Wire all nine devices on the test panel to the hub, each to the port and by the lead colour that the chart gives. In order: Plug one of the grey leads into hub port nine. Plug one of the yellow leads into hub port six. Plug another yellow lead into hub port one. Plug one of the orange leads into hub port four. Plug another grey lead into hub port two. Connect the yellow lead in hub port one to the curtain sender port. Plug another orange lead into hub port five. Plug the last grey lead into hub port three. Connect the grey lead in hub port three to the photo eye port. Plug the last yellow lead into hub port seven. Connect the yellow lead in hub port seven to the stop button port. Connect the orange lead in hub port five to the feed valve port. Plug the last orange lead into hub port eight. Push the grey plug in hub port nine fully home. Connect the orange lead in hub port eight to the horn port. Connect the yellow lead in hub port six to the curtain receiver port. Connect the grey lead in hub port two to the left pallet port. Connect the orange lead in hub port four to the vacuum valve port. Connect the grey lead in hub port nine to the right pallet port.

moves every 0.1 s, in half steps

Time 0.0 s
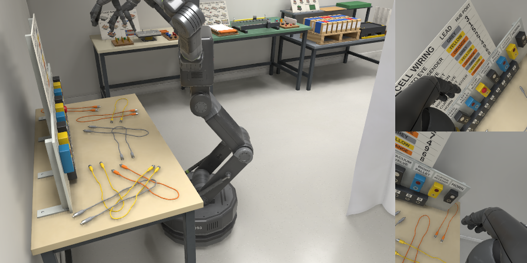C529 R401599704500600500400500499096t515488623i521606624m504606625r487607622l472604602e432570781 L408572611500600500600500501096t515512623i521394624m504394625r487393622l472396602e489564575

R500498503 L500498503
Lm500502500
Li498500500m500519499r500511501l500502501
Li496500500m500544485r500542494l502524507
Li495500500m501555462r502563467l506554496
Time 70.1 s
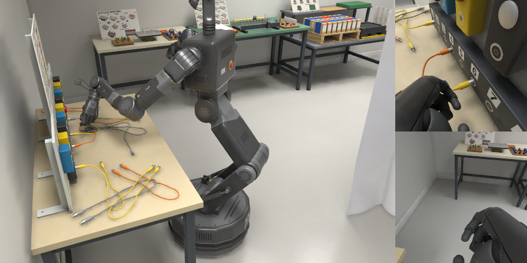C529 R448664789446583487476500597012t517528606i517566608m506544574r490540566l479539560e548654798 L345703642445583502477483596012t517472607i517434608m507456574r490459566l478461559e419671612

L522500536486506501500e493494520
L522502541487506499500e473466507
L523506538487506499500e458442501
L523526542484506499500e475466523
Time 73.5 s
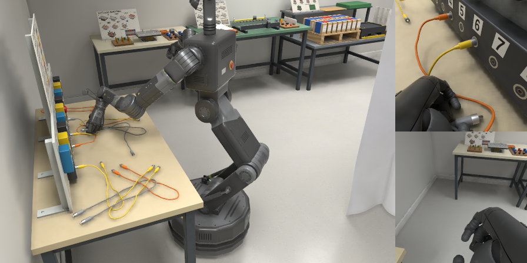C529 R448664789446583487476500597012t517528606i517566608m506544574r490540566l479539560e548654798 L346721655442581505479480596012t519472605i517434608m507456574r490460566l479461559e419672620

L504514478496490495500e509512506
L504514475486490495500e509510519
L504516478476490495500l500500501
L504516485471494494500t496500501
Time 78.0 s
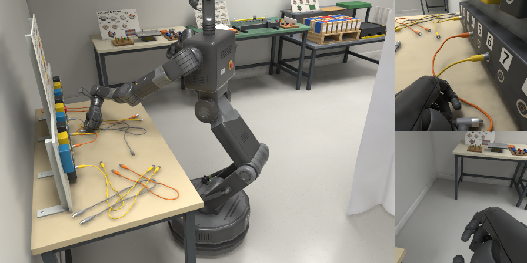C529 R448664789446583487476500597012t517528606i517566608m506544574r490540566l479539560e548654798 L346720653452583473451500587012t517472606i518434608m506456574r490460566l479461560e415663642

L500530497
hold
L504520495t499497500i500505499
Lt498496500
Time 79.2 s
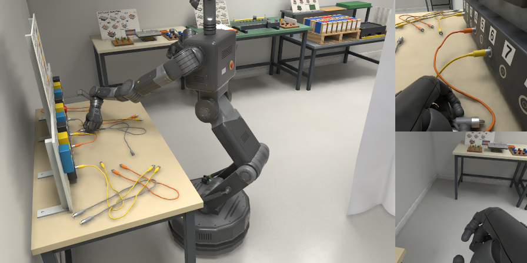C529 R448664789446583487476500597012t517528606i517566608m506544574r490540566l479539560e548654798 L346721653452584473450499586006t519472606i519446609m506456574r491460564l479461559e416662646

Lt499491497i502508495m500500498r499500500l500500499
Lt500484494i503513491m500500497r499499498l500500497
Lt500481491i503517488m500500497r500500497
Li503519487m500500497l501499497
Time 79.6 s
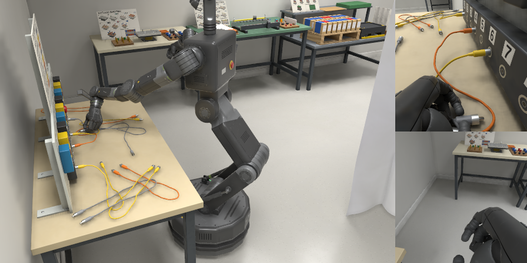C529 R448664789446583487476500597012t517528606i517566608m506544574r490540566l479539560e548654798 L345721654452583473450499586003t520469607i519444609m506456571r490460562l479461557e416662646

Lm500500497r500500497
Lt499483490m500500497l501499498
Li504520486m500500497r500500497l500500498
hold
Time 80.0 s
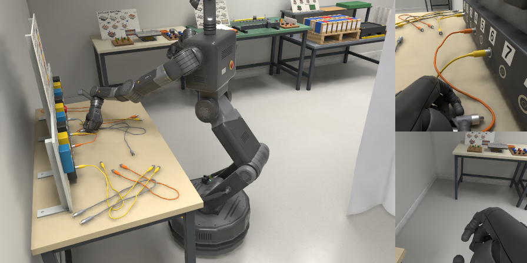C529 R448664789446583487476500597012t517528606i517566608m506544574r490540566l479539560e548654798 L345721654451583472450499587003t520468607i519444610m506456567r490460559l479460554e416663646

Lt499483490m500500497r500499498l500500498
Le511510515
Lm500500497r499499498l500499498e517516520
hold
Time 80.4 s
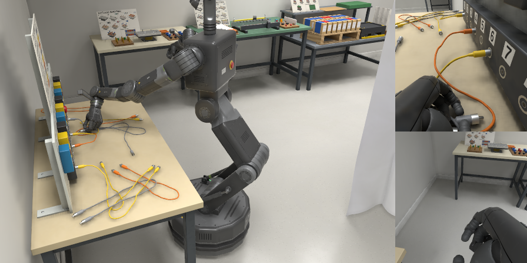C529 R448664789446583487476500597012t517528606i517566608m506544574r490540566l479539560e548654798 L345721654451583472450499586003t521468607i518444610m506456564r490459557l479460552e417664648

Le516514518
Lm500499499r500498499l500499499
Le516512523
hold
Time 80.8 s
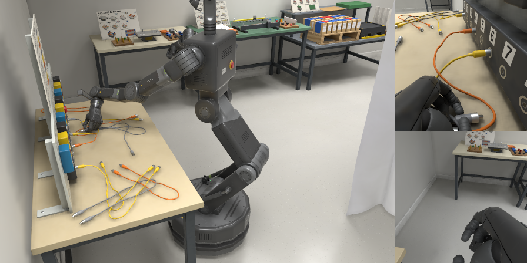C529 R448664789446583487476500597012t517528606i517566608m506544574r490540566l479539560e548654798 L345722653451583472450499586001t523465603i518443611m506455563r490457556l478458551e420666650

Le515508524
Lt497488496i505522484e515508524
L502512499t497489497i505520485m500500501
L503504500t498499503i502505494m500500503r500501502l500501501e509506513
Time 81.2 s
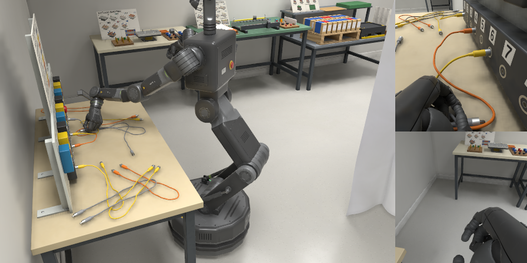C529 R448664789446583487476500597012t517528606i517566608m506544574r490540566l479539560e548654798 L345722653452583472450500586000t522460601i519449608m506455563r490457556l478458551e422667654

L505494504t496507505i499492499m500501509r500502506l501502505e511510509
L512478506t496511505i498485500m500503509r500502509l501502508
L519466506t495512505i496486502m500501508r500502508l501501507
L526464506t497510503i498492501r500501505
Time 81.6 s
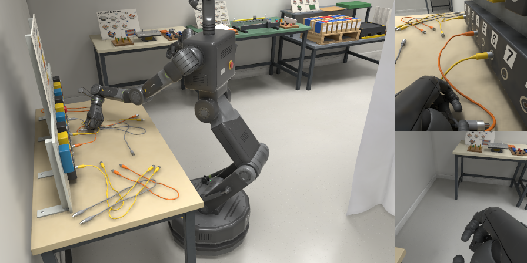C529 R448664789446583487476500597012t517528606i517566608m506544574r490540566l479539560e548654798 L348718655452583472450500586007t518470606i518436607m506458573r490460564l479461558e425671654

L526474506t499503500
hold
L504496499
Lt500499500
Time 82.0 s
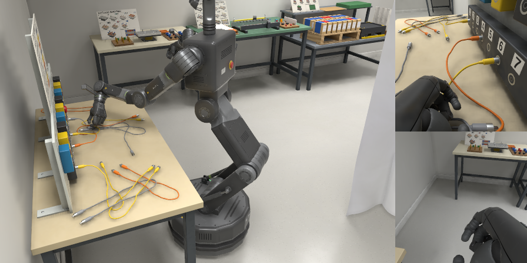C529 R448664789446583487476500597012t517528606i517566608m506544574r490540566l479539560e548654798 L351715656452583472450500586012t517473606i518434608m506457574r490460566l479461560e428674654

hold
L500490497500502500500
L505470496500508500500
L510454497502520499500
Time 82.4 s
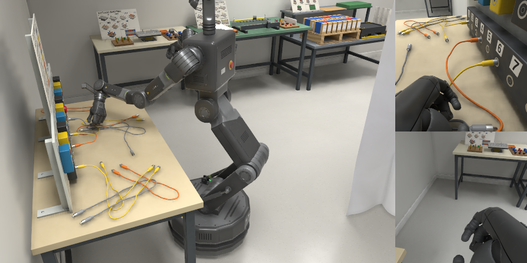C529 R448664789446583487476500597012t517528606i517566608m506544574r490540566l479539560e548654798 L351712656451583473452500588012t517472607i518434608m506457574r490460566l479461560e429675653

L520456500502538496500
L527464503501552494500
L534474502500558493500
L536482506500560493500
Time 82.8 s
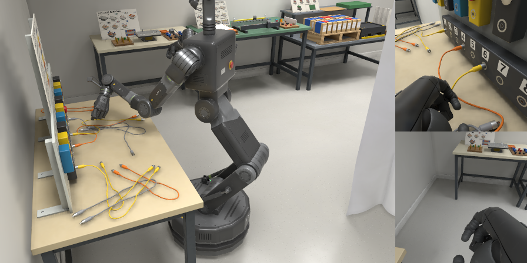C529 R448664789446583487476500597012t517528606i517566608m506544574r490540566l479539560e548654798 L356704658448585491483500598012t517472607i518434608m506457574r490460566l479461560e436685643

L538488507500560493500
L536488506500558493500e530530429
L536488506500558493500e525522425
L539486506498554494500
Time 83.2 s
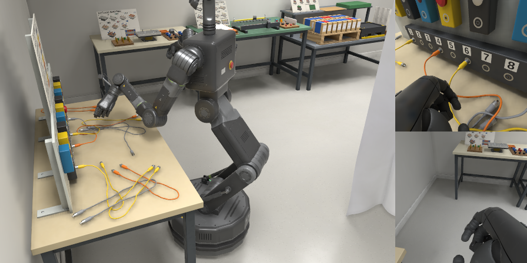C529 R448664789446583486476500597012t517528606i517566608m506544574r490540566l479539560e548654798 L364702661453588512526501597011t517472607i518434608m506457574r490460566l479461560e443692628

L543484508499542496500
L540486508500526497500
L524492505500512497500
hold
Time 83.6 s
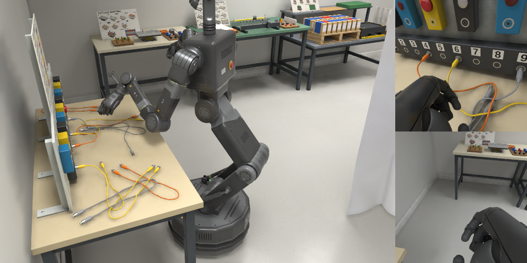C529 R448664789446583487476500597012t517528606i517566608m506544574r490540566l479539560e548654798 L372699663459589521546500589011t517472607i518434608m506457574r490460566l479461560e447694622

L499500498500500500500
L499500498
B499499503
B495496514
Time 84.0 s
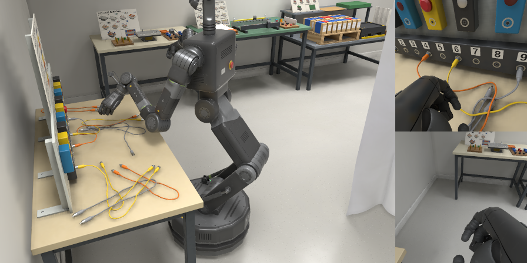C529 R448664789446583487476500597012t517528606i517566608m506544574r490540566l479539560e548654798 L372699663459589521546500589011t517472607i518434608m506457574r490460566l479461560e447694621

B488491532
B482487549
B479483560
B477482564
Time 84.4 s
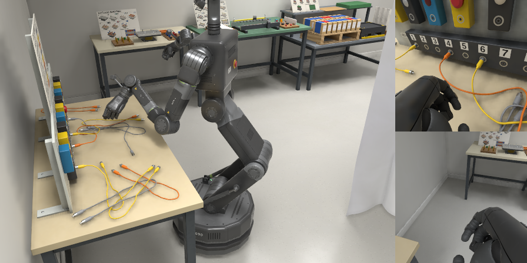C529 R442664782448583480464500593012t517528606i517566608m506544574r490540566l479539560e540654804 L382699647457589516534500594011t517472607i518434608m506457574r490460566l479461560e462694616

B478482561
B482486550
B488491534
B495496515
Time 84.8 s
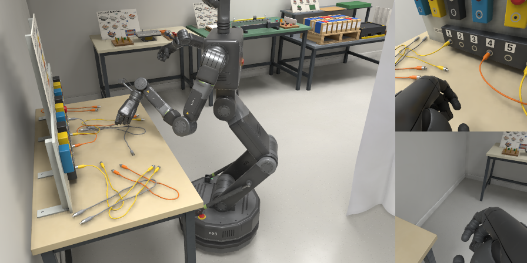C529 R437664773451583472451500587012t517528606i517566608m506544574r490540566l479539560e530654809 L398699631455589509520500598011t517472607i518434608m506457574r490460566l479461560e481694611

hold
hold
hold
hold
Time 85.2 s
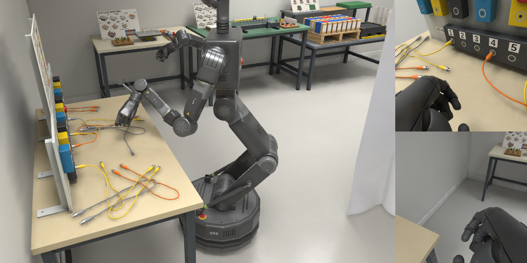C529 R435664773452583472451500587012t517528606i517566608m506544574r490540566l479539560e529654809 L397700630455589509519500598011t517472607i518434608m506457574r490460566l479461560e481694611

hold
hold
hold
hold
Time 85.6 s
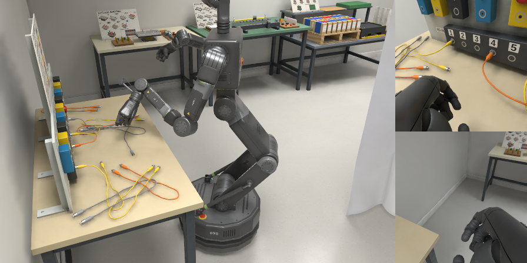C529 R436664773452583472451500587012t517528606i517566608m506544574r490540566l479539560e529654809 L397699631455589509519500598011t517472607i518434608m506457574r490460566l479461560e481694612

L515506511500504500500
L533512528500510500500
L547518540499528496500
L551518547498544494500
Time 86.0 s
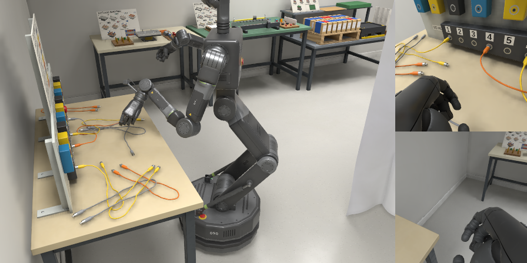C529 R436664773452583472451500587012t517528606i517566608m506544574r490540566l479539560e529654809 L403702636457589512528500596011t517472607i518434608m506457574r490460566l479461560e486696611

L555516544498554494500e543504454
L555510542498556494500e537498446
L557506538498558494500
L558506535496558495500
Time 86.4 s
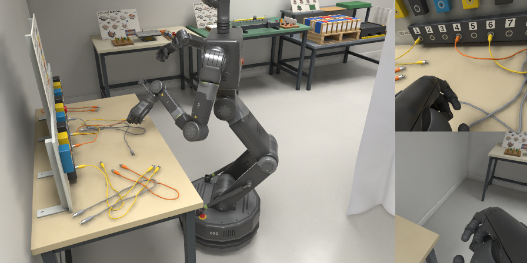C529 R436664773452583472451500587012t517528606i517566608m506544574r490540566l479539560e529654809 L415704646468591526563500577011t517472607i518434608m506457574r490460566l479461560e494696601

L555520534496554495500
L548534532498546497500
L530542525499530498500
L511540515499512498500
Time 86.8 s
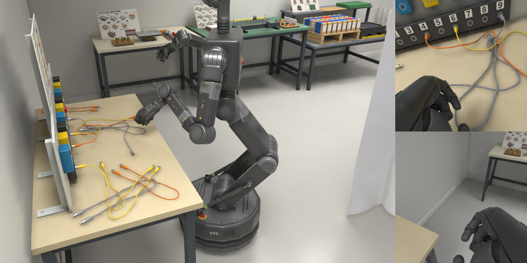C529 R436664773452583472451500587012t517528606i517566608m506544574r490540566l479539560e529654809 L425710653480593532585500553011t517472607i518434608m506457574r490460566l479461560e502694592

L501526504e505498494
L498510501502500499500e500498493
hold
hold
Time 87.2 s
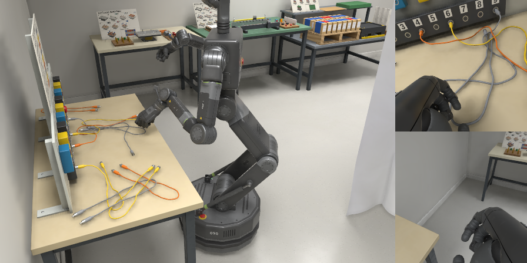C529 R436664773452583472451500587012t517528606i517566608m506544574r490540566l479539560e529654809 L425714654481593532585500552011t517472607i518434608m506457574r490460566l479461560e502694592

hold
hold
hold
L496500498
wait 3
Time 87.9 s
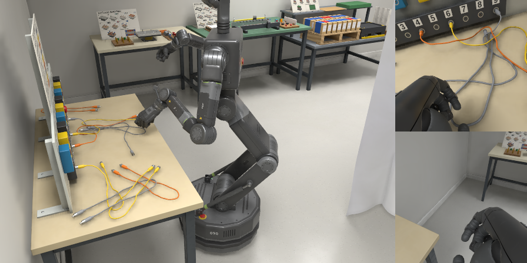C529 R436664773452583472451500587012t517528606i517566608m506544574r490540566l479539560e529654809 L425714654481593532585500552011t517472607i518434608m506457574r490460566l479461560e502694592

L496510505
L492520513
L491528514
L493530510498500501500
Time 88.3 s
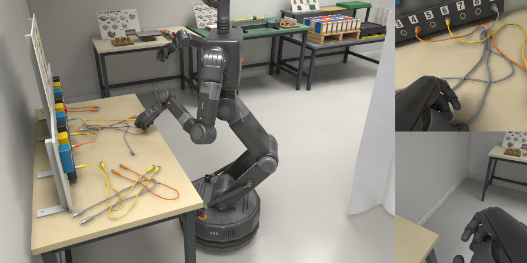C529 R436664773452583472451500587012t517528606i517566608m506544574r490540566l479539560e529654809 L423718656481593532585500552011t517472607i518434608m506457574r490460566l479461560e502695594

L495532506
L498528504
L498522501
L499514498
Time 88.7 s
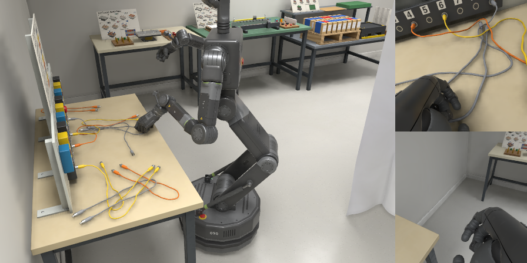C529 R436664773452583472451500587012t517528606i517566608m506544574r490540566l479539560e529654809 L423723657480593531585501552011t517472607i518434608m506457574r490460566l479461560e503696595

L499508498
hold
Lt500498500i500503500
Lt500496500i500505500
hold
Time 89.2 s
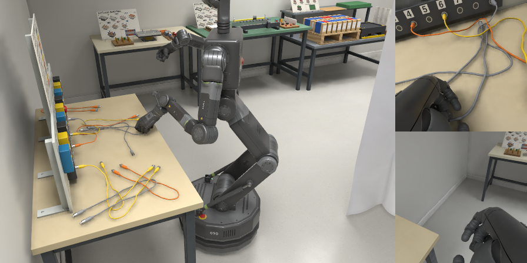C529 R436664773452583472451500587012t517528606i517566608m506544574r490540566l479539560e529654809 L423724657480593532585501552009t518470606i518436608m506457574r490460566l479461560e503696595

Li501505500
Lt500498500i501505500
Li501505500
Lt499497501i500505501
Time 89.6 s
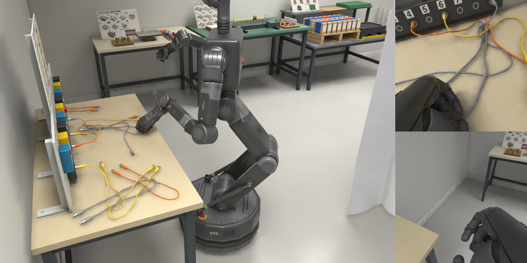C529 R436664773452583472451500587012t517528606i517566608m506544574r490540566l479539560e529654809 L423724657480593531585501552002t518467606i519442608m506457574r490460566l479461560e504696595

L501504494t499497501i500504501
L510504483t499496500i500505500
L524504468502502499500
L533502451502506499500t500497500i501505499e530474436
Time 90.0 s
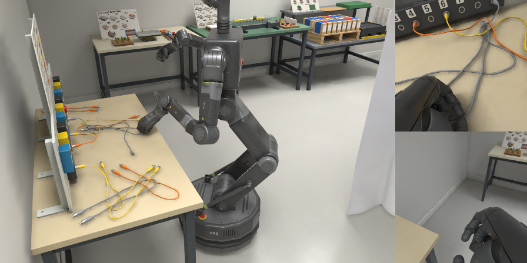C529 R436664773452583472451500587012t517528606i517566608m506544574r490540566l479539560e529654809 L425724655480593532585500552000t518463606i519448608m506457574r490460566l479461560e506695592

L540502436499510498500
L538502430499516498500t500497500i501504499
L537502428500520500500t499499499i500502498
L533502426500524500500t500495497i501506496m500500498r500499498l500500498
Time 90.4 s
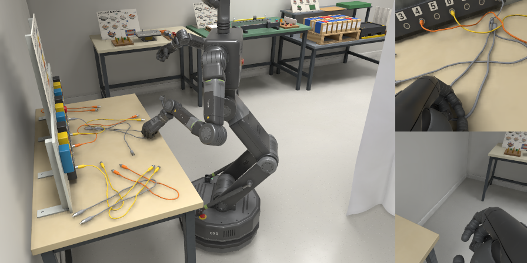C529 R436664773452583472451500587012t517528606i517566608m506544574r490540566l479539560e529654809 L433724642483593534590501543000t518463607i520448608m506457574r490460566l479461560e513685574

L532502425499526498500t500491495i501509494m500500497r500500497
L529500424499526498500i502510494m500500497r500500497l501500497e511386403
L530500426502524499500t500490495m500500497r500500497e504376413
L529500427502524499500m500500497r500500497l501500498
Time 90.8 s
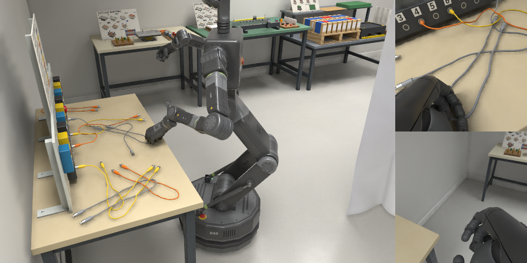C529 R436663773451583472451500587012t517528606i517566608m506544574r490540566l479539560e530654809 L440724626490593536596501526000t518463606i519449608m506457571r490460563l479460557e516662554

L527502428500524500500t500491495i502509494m500500497r500500497l500500498
L523500434500524500500t500490495m500500497r500500497l500500498
L523500436499522498500i502510494m500500497r500500497l500500498
L518500447499520498500m500500497r500499497l500499498e508436484
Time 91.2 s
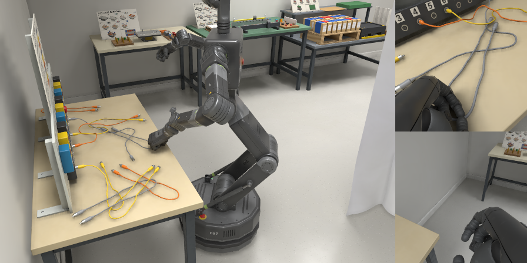C529 R436664772452583472451500587012t517528606i517566608m506544574r490540566l479539560e530654809 L446724612496593537600500510000t518462606i519449608m506457567r490460559l479460554e515639545

L514500458500516500500m500500497l500499498e521462492
L511500460500512500500i502510493m500499498l500499498e529482499
L509502461499510498500m500499498r499499499e548500502
L509502461499508498500l500499499e567522511
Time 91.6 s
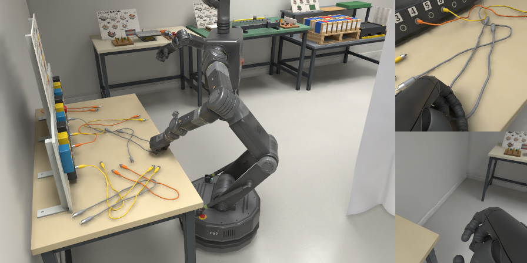C529 R436664773452583472451500587012t517528606i517566608m506544574r490540566l479539560e529654809 L449724604500593537600500500000t518462606i519449608m506456564r490459557l479459552e521634544

L511502460500508500500m500499499r500499499e571528515
L512502459500506500500r500499499e567526518
L512500459500506500500e559524519
L512500459r500499499e553520518
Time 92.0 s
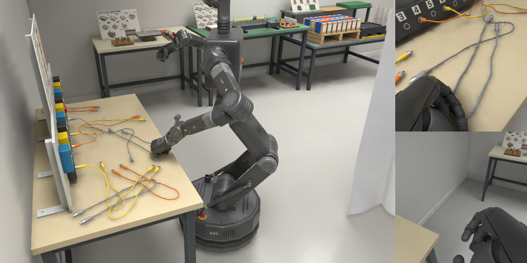C529 R436663772451583472451500587012t517528606i517566608m506544574r490540566l479539560e529654809 L451724597502593537600500495000t518462606i519449608m506455563r490458556l478458551e535639548

L510500463500502500500e541514515
L506500478t500494497i501504496m500500502r500500502l500501501e525512511
L501500492t499503500i499493499m500501505r500501504l500501503
Lt499508499i498486499m500503508r500502508l501503506
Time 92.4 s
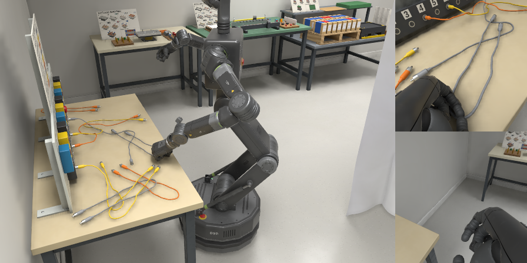C529 R436664772452583472451500587012t517528606i517566608m506544574r490540566l479539560e529654809 L453724591502593537600500494000t518462606i519447608m507455565r490458558l478459552e541641550

Lt499511501i498486500m500501508r500501505l501502507
Li499489500r500500502
Lt500505501i500497500m500499504r500500502
hold
